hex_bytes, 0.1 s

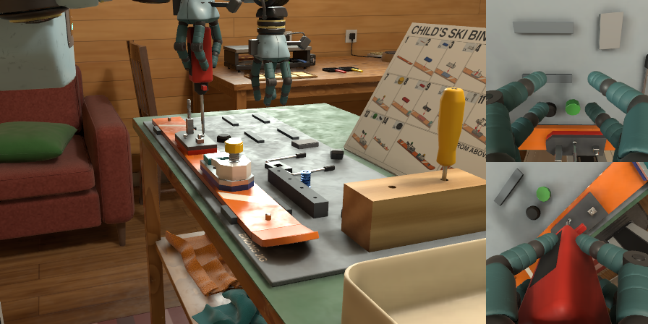R -86 129 1070, 2 100 3, -40 4 -91, 15, tips 20 -15 128, 19 16 128, -19 17 129, -19 -19 130. L 59 210 1142, 0 100 0, 34 0 -94, 39, tips 19 28 131, 19 -28 131, -19 -28 131, -19 28 131. Base. Camera 1140, 0 30 95, 100 0 0

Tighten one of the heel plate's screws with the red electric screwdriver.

800800800800800800FF5800800800800800800800800800800800800800800800800800800A40800800800800800800800800800800800800800800800
